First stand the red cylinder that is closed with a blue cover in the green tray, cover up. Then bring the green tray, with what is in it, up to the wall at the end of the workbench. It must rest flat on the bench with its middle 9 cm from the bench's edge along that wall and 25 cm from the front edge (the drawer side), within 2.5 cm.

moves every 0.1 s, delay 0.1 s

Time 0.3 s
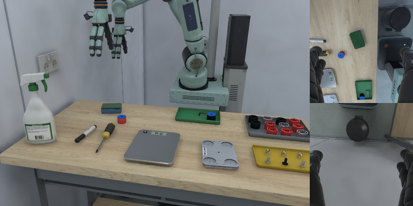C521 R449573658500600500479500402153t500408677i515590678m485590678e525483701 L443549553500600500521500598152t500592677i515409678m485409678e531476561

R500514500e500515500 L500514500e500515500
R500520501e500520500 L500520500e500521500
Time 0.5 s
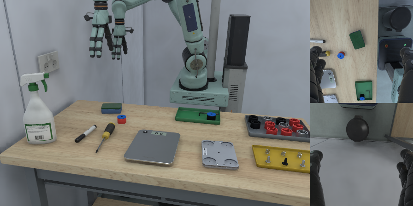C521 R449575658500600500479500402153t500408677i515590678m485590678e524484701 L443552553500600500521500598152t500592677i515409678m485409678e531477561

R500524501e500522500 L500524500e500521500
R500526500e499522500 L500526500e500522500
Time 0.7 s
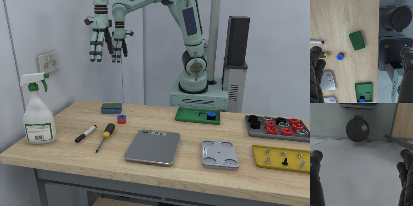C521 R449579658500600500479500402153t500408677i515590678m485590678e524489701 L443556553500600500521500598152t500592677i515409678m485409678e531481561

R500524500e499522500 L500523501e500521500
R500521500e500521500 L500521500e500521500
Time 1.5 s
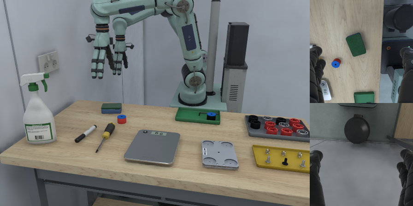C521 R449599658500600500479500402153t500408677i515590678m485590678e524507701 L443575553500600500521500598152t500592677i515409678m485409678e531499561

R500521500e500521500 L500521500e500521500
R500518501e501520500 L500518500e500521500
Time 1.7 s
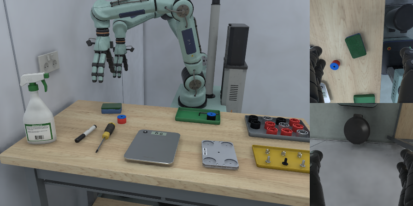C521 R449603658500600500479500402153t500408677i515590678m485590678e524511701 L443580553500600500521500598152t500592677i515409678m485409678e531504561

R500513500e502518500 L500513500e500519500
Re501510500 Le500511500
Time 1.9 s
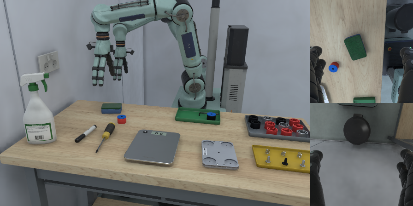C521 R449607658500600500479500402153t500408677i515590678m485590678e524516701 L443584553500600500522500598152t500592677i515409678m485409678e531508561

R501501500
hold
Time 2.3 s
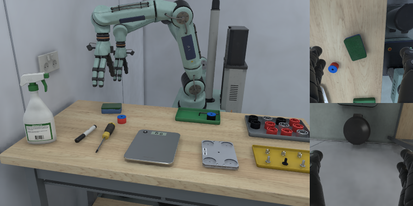C521 R449607658500600500479500402153t500408677i515590678m485590678e525518701 L443584553500600500521500598152t500592677i515409678m485409678e531511561

L501501499t500499500i500502500m500502500
L502500497500499500500t500495500i500505500m500505500
L503500494500498500500t500492500i500508500m500508500
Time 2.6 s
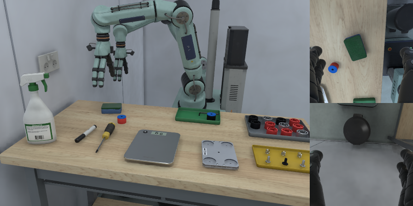C521 R449607658500600500479500402153t500408677i515590678m485590678e525518701 L443584553500600500521500598152t500592677i515410678m485410678e531511561

L504501492500497500500t500490500i500510500m500510500
L506501489500496500500t500489500i500510500m500510500
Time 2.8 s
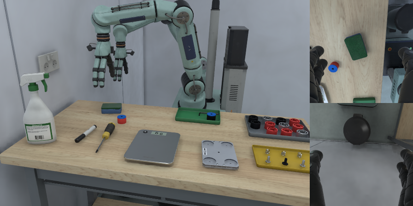C521 R449607658500600500479500402153t500408677i515590678m485590678e525518701 L443584552500600500520500598150t500587677i515415678m485415678e532511561

L508501486500495500500t500491500i500510500m500510500
L510502483500495500500t500493500i500510500m500510500
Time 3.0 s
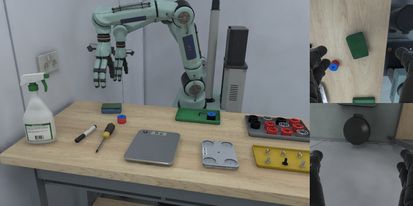C521 R449607658500600500479500402153t500408677i515590678m485590678e525518701 L444585550500600500517500598136t500580677i515422678m485422678e533511560

L511502482500494500500t500495500i500511500m500511500
L511502480500493500500t500494500i500511500m500511500
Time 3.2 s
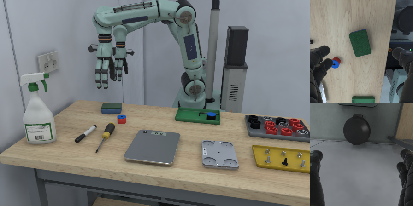C521 R449607658500600500479500402153t500408677i515590678m485590678e525518701 L446585546500600500514500599125t500575677i515428678m485428678e534511560

L512503477500493500500t500493500i500511500m500511500
L513505475500493500500t500492500i500511500m500511500
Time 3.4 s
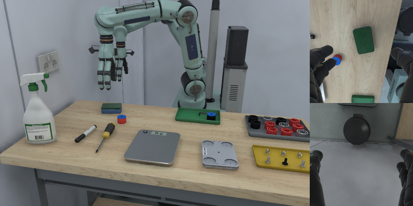C521 R449607658500600500479500402153t500408677i515590678m485590678e525518701 L449585542500600500508500600115t500572677i515434678m485434678e536510560

L514505476500492500500t500492500i500511500m500511500
L514506476500492500500t500492500i500511500m500511500
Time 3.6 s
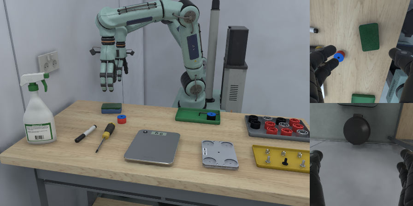C521 R449607658500600500479500402153t500408677i515590678m485590678e525518701 L452586537500600500503500600104t500567677i515441678m485441678e537510559

L514507475499492500500t500492500i500512500m500512500
L514508475499492500500t500491500i500505500m500505500
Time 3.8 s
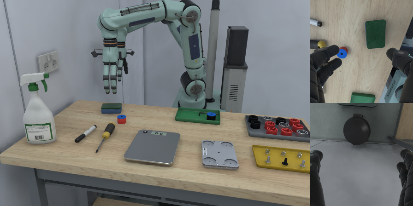C521 R449607658500600500479500402153t500408677i515590678m485590678e525518701 L455588532500600501497499600093t500563677i515447678m485447678e539510559

L513509477500493500500t500491500i500505500m500505500
L512511478500493500500t500491500i500503500m500503500
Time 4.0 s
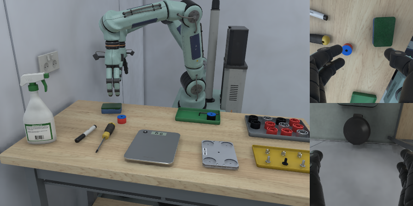C521 R449607658500600500479500402153t500408677i515590678m485590678e525518701 L458589526500600500491500600082t500558677i515453678m485453678e540510559

L512513480500494500500t500491500
L510514483500495500500t500497499i500504499m500504499
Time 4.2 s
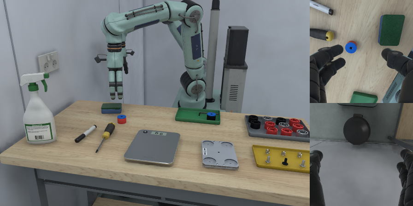C521 R449607658500600500479500402153t500408677i515590678m485590678e525518701 L460592521500600500486500599075t500552677i515455678m485455678e540510558

L509514486499495500500t500488498i500511498m500511498
L507515489t500498500i500501500m500501500
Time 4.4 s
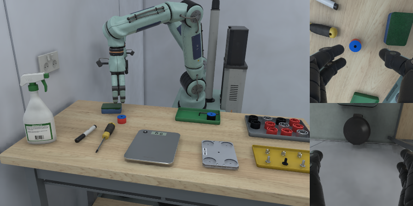C521 R449607658500600500479500402153t500408677i515590678m485590678e525518701 L462595518500600500482500598069t500548677i515456678m485456678e540510558

L505515492500498500500t500499500i500498500
L504513494i500495501m500495501
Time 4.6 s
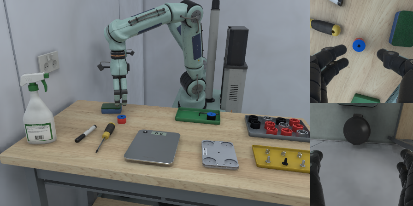C521 R449607658500600500479500402153t500408677i515590678m485590678e525518701 L464598515500600500480500598058t500542676i515462677m485462677e540511557

L502511496500499500500m500497500
L501507499
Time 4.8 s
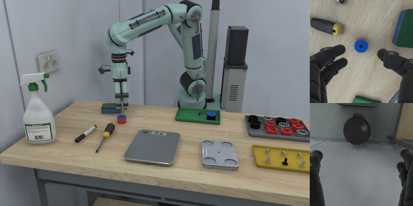C521 R449607658500600500479500402153t500408677i515590678m485590678e525518701 L465601514500600500479500598064t500545676i515458678m485458678e540511557

L501504500i500499500
hold
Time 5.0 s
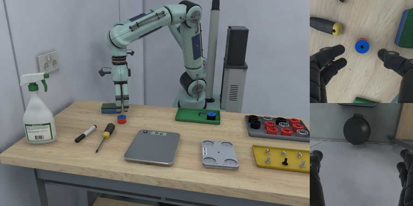C521 R449607658500600500479500402153t500408677i515590678m485590678e525518701 L465603513500600500478500598065t500545676i515457678m485457678e539511557

hold
L500500500
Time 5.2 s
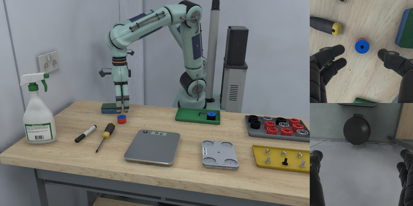C521 R449607658500600500479500402153t500408677i515590678m485590678e525518701 L465603513500600500478500598066t500545676i515457678m485457678e539511557

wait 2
L500502500
L500505500
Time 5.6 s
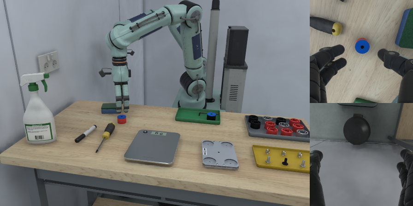C521 R449607658500600500479500402153t500408677i515590678m485590678e525518701 L465603513500600500478500598066t500545676i515457678m485457678e539511557

L500508500
L500511500
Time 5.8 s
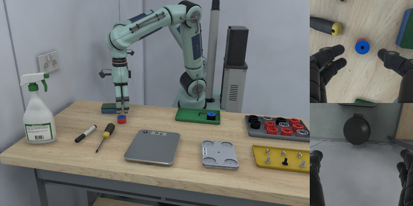C521 R449607658500600500479500402153t500408677i515590678m485590678e525518701 L465605513500600500478500598066t500545676i515457678m485457678e539511557

L499515500
L499518500
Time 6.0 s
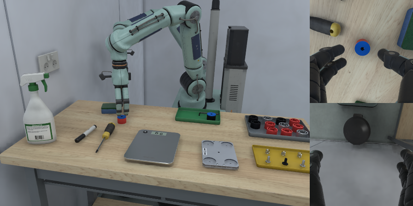C521 R449607658500600500479500402153t500408677i515590678m485590678e525518701 L465607513500600500478500598066t500545676i515457678m485457678e538511556

L500519500
L500518500
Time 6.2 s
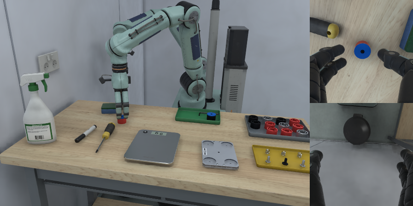C521 R449607658500600500479500402153t500408677i515590678m485590678e525518701 L465611513500600500478500598066t500545676i515457678m485457678e537512556

L500515500
L500513500
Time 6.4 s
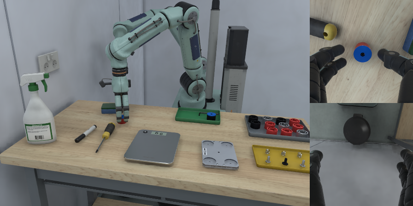C521 R449607658500600500479500402153t500408677i515590678m485590678e525518701 L465615513500600500478500598066t500545676i515457678m485457678e536512555

L500510500
L500506500
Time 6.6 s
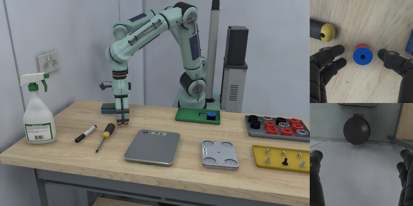C521 R449607658500600500479500402153t500408677i515590678m485590678e525518701 L465618513500600500478500598066t500545676i515457678m485457678e535513555

hold
L500501501
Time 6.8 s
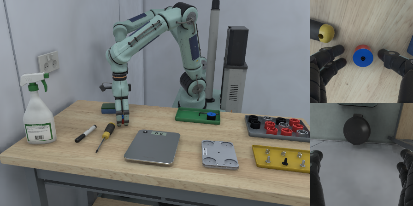C521 R449607658500600500479500402153t500408677i515590678m485590678e525518701 L465619513500600500478500598066t500545676i515457678m485457678e534513555

hold
hold
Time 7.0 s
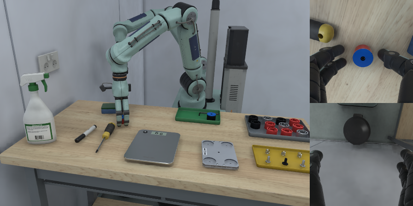C521 R449607658500600500479500402153t500408677i515590678m485590678e525518701 L465619513500600500478500598066t500545676i515457678m485457678e534513555

L500499500t500498500i500502500m500502500
Lt500495500i500505500m500505500
hold
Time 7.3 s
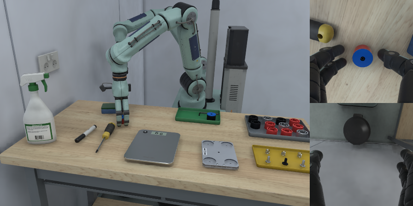C521 R449607658500600500479500402153t500408677i515590678m485590678e525518701 L465619513500600500478500598065t500544676i515457678m485457678e534513555

L500500500t500495500i500505500m500505500
Lt500495500i500505500m500505500
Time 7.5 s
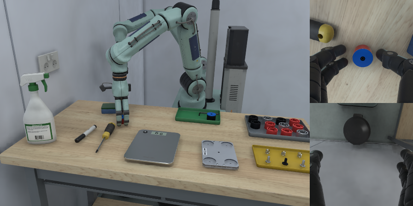C521 R449607658500600500479500402153t500408677i515590678m485590678e525518701 L465619513500600500478500598058t500541676i515460678m485460678e534513555

Lt500495500i500505500m500505500
Lt500495500i500505500m500505500
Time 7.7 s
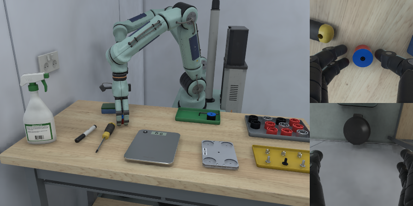C521 R449607658500600500479500402153t500408677i515590678m485590678e525518701 L465619513500600500478500598053t500538677i515463678m485463678e534513555

Lt500495500i500505500m500505500
Lt500495500i500505500m500505500
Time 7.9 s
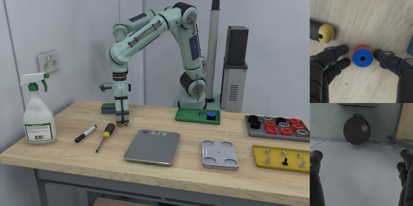C521 R449607658500600500479500402153t500408677i515590678m485590678e525518701 L465619513500600500478500598047t500535677i515466678m485466678e534513555

Lt500495500i500505500m500505500
Lt500495500i500505500m500505500
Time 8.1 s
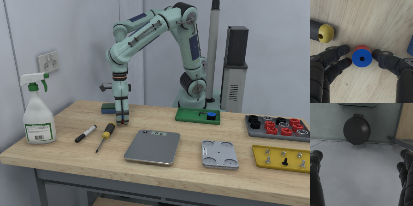C521 R449607658500600500479500402153t500408677i515590678m485590678e525518701 L465619513500600500478500598041t500532676i515469678m485469678e534513555

Lt500495500i500505500m500505500
Lt500495500i500505500m500505500
